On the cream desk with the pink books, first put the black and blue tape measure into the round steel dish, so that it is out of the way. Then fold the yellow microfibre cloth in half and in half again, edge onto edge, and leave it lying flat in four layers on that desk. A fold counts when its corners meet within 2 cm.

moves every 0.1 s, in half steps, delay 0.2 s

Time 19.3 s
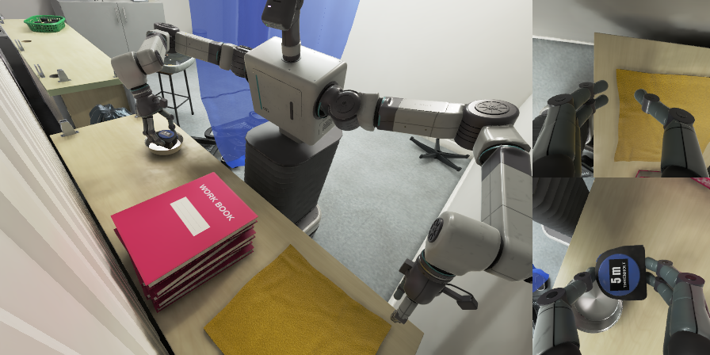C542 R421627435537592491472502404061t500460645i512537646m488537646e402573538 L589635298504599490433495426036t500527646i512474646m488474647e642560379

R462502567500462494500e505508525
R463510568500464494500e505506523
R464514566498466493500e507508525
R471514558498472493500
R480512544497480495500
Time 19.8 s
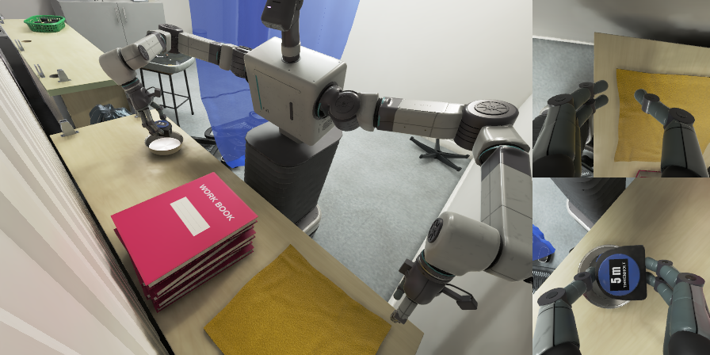C542 R411629452543590503505501400061t500460645i512537646m488537646e404575546 L589635298504599491433495426036t500527646i512474646m488474647e642560379

R490506526499488497500
hold
hold
hold
R502518501
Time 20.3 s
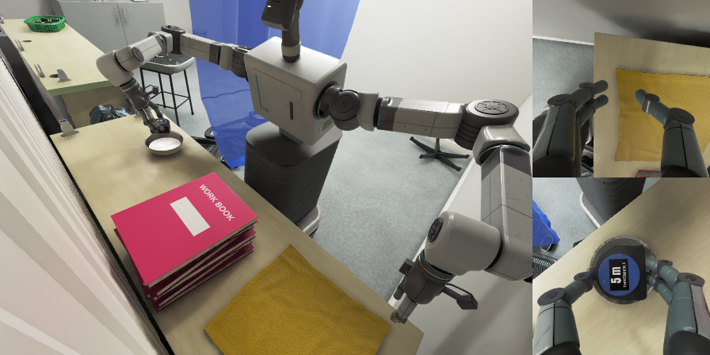C542 R409631458545589506515499401061t500460645i512537646m488537646e405577549 L589635298504599490433495426036t500527646i512474646m488474647e642560379

R504542501
R506560502
R503558503
R503552503
R501540503
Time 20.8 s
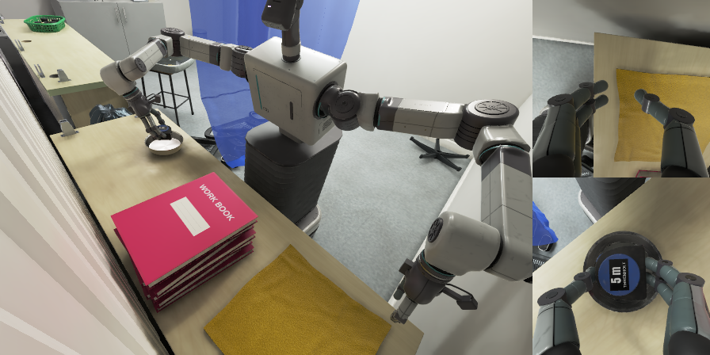C542 R409642458545589507514500401061t500460645i512537646m488537646e405580548 L589635298504599490433495426036t500527646i512474646m488474647e642560379

R501532503e497502491
R499524502
R499510502
R501504503t500524495i500482497m500481496
Rt500508499i500494499m500493499
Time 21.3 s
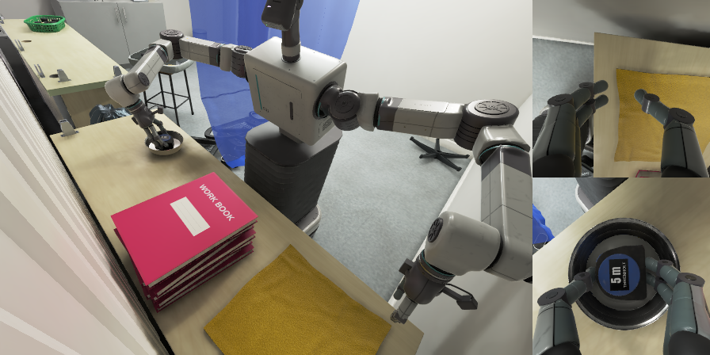C542 R409650458545589506514500401061t500460645i512537646m488537646e404581548 L589634298504599490433495426036t500527646i512474646m488474647e642560379

Rt500499500i500501500m500501500 L499496502
Rt500499500i500501500m500501500
Rt500499500i500502500m500502500
Rt500498500i500502500m500502500
Rt500495500i500506500m500506500
Rt500493500i500507500m500507500
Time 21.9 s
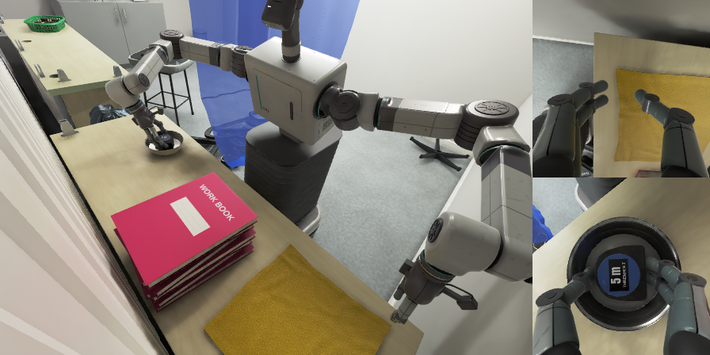C542 R409650458545589506514500401066t500457645i512540646m488540646e404581548 L589635298504599491433496426036t500527646i512474646m488474647e642560379

Rt500496500
hold
hold
hold
R499472502
R499444502
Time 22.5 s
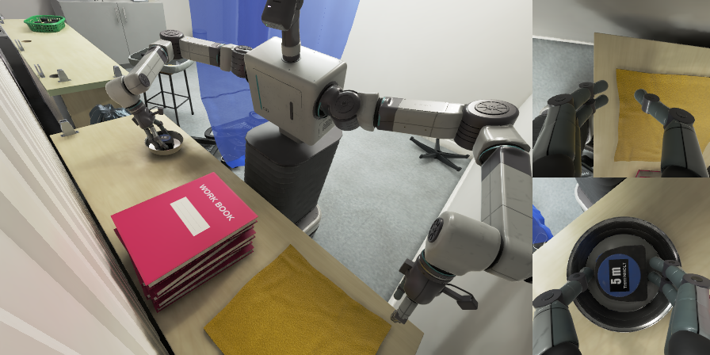C542 R410650458545589506514500401078t500451645i512547646m488547646e404581548 L589634298504599490433495426036t500527646i512474646m488474647e642560379

R502424501
R509424497t500504500i500497500m500497500
R533450477498506499500t500510500i500491500m500491500
R558478456496510499500t500513500i500487500m500488500e493488477
R577506445494514498500t500512500i500488500m500488500
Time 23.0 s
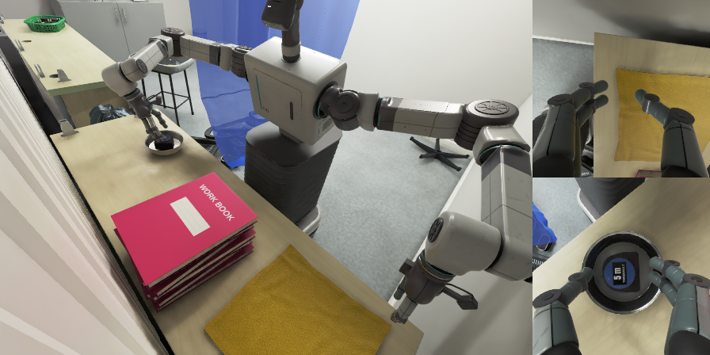C542 R411636457545589506514499401075t500453645i512546646m488546646e405578548 L589634298504599490433495426036t500527646i512474646m488474647e642560379

R587514440492516499500t500511500i500488500m500488500
R590522443492516499500t500502500i500498500m500498500
R589520447492516499500t500511498i500491499m500491499e490504465
R593520446490518497500t500504500i500496500m500496500e491502463
R592520448490520497500t500504500i500496500m500495500e491504462
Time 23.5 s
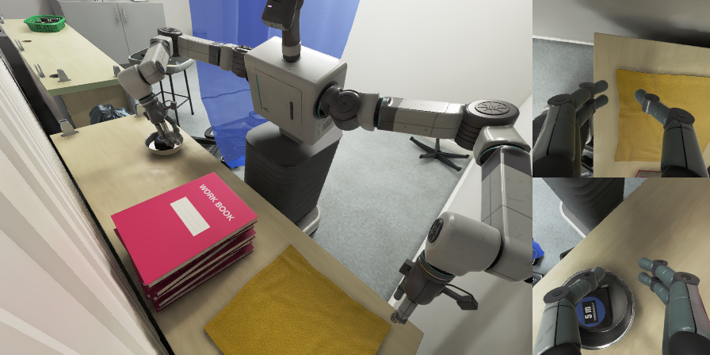C542 R431639442545589495501494400047t500468645i512531646m488532647e402578540 L589635298504599490433495426036t500527646i512474646m488474647e642560379

R596518451490520497500t500506499i500495499m500495499e492506460
R598518452490518497500t500516495i500488497m500488497e491508449
R596514451490518497500t500501500i500499500m500499500e492510445
R594512450491518495500t500494502i500503501m500503501e494512439
R594508448489518494500i500506502m500506502e496510434
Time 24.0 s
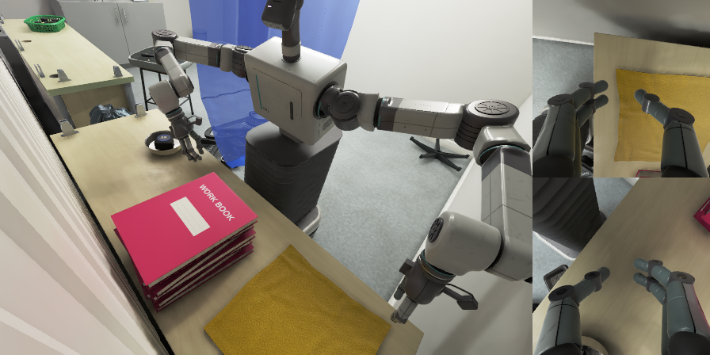C542 R456644428545587482485487402021t500482642i512520645m488520645e400580528 L589634298504599490433495426036t500527646i512474646m488474647e642560379

R594508448489518494500e499512426
R591506445491518495500e503514419
R590500441492518493500e509516413
R590498436492518493500e512520409
R586498435492516493500e519526407
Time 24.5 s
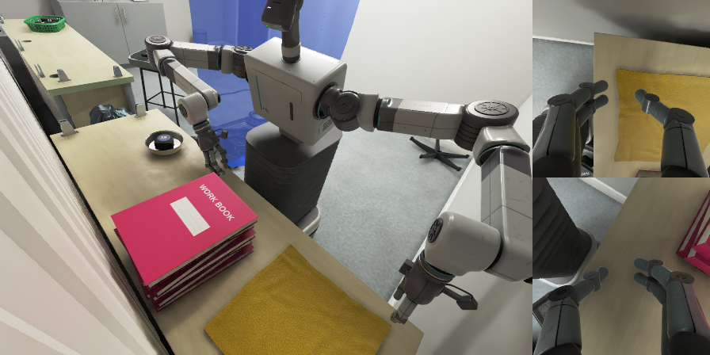C542 R480646413545584469469482407035t500473645i512526646m488526647e401582509 L589634298504599490433495426036t500527646i512474646m488474647e642560379

R581494431490516493500e526530407
R580492427490516493500e532532407
R577490424492514493500
R574486421492512493500
R570486420494512494500
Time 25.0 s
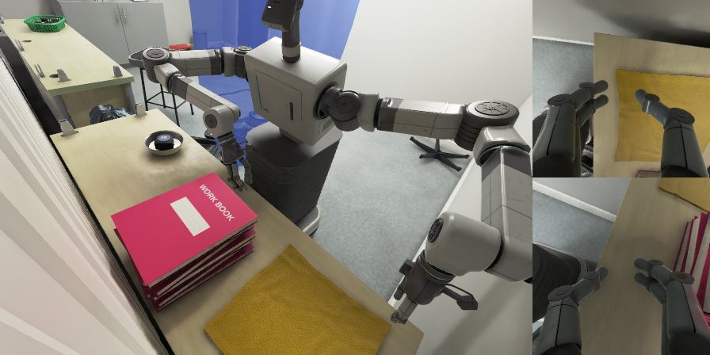C542 R502646395545579458455479413035t500473645i512526646m488526647e408589485 L589635298504599491433496426036t500527646i512474646m488474647e642560379

R568486419494512494500e555524419
R564484418494512494500e559516422
R564482413494512494500e564516426
R560482412494510494500e566516431
R556480411494510494500e569512436
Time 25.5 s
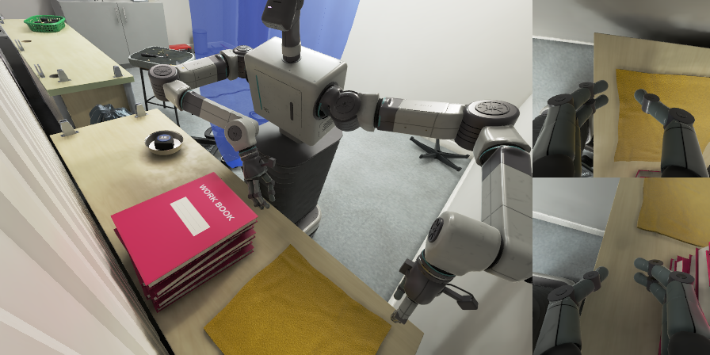C542 R518643375545574450447478418035t500473645i512526646m488526647e419593468 L589634298504599490433495426036t500527646i512474646m488474647e642560379

R554482410494508494500e572508439
R550482415494508494500e572506445
R542482427495508496500
R532484447497506497500
R516490471
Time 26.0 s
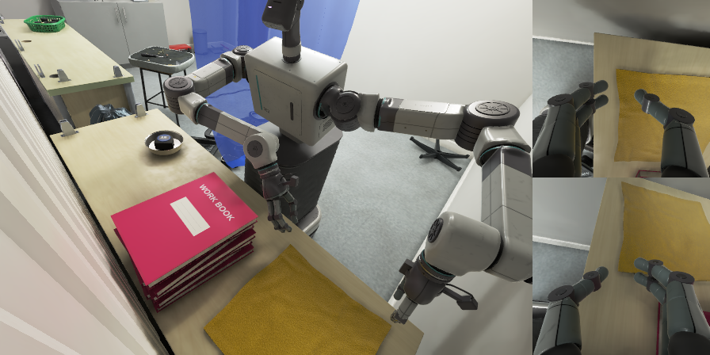C542 R534638350545569443439478424035t500473645i512526646m488526647e440596449 L589634298504599490433495426036t500527646i512474646m488474647e642560379

hold
hold
hold
R499514502 L501516503499498502500
R502532501499500502500 L502538501501496503500
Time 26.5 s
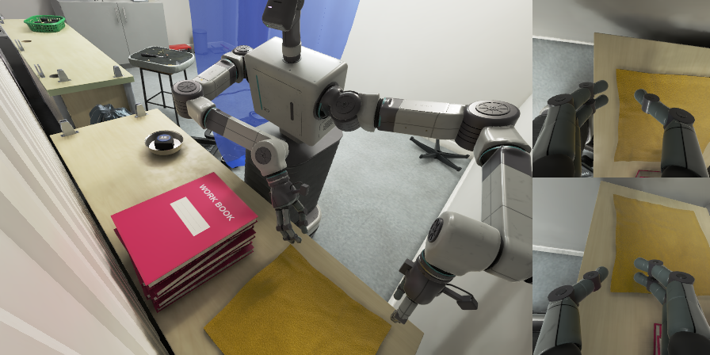C542 R537637344544568442437478426035t500473645i512526646m488526647e443596447 L589634298504599490433495426036t500527646i512474646m488474647e642560380

R503546499501500503500 L501556498503496503500
R501546496501500503500e514516494 L501560498503496505500
R500548500e514516496 L502558501501496504500
R499542502 L501548503
R501532503 L499534502500498500500
